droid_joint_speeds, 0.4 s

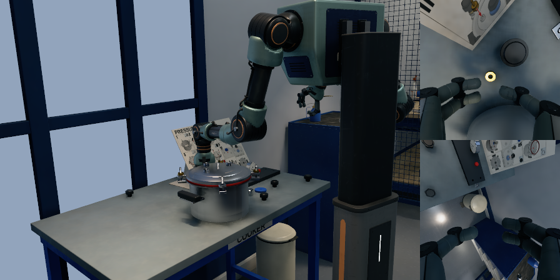R joints -11 26 140 18 -91 20, 443 -280 319, 58 1 -81, 81 1 58, 34, tips 0 -26 129, 12 25 131, -12 25 131. L joints 13 1 73 2 -86 58, 486 249 48, 0 0 -100, -53 -85 0, 25, tips 0 22 130, 12 -21 131, -12 -21 131. Torso joints 943. Base. Camera -835 982 556, 85 -49 -20, -51 -86 -4

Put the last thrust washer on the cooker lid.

[0.01, 0.00, -0.01, 0.00, 0.00, -0.01, 0.73, 0.000, 0.000, 0.000, 0.000, 0.000, 0.000, 0.000, 0.000, 0.000, 0.06, -0.02, -0.26, -0.02, 0.20, 0.00, 0.80, 0.000, 0.000, 0.000, 0.000, 0.000, 0.000, 0.000, 0.000, 0.000, 0.000, 0.000, 0.000, 0.000]
